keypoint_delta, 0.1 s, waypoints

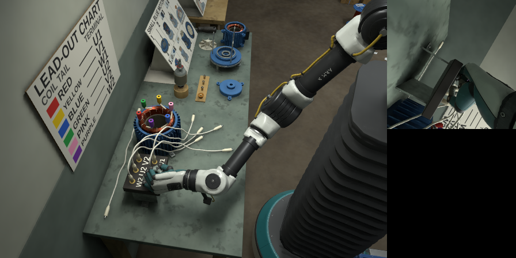R -142 796 502, -63 17 76, -76 3 -64, 0, tips 15 36 106, 19 55 109, 6 45 63, -10 43 56, -22 42 51. Base. Camera 911, 0 77 64, 100 0 0

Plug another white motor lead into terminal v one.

R502509502500501499500501499t506520486i505479484m500500500r499500501l500500500 B500500501
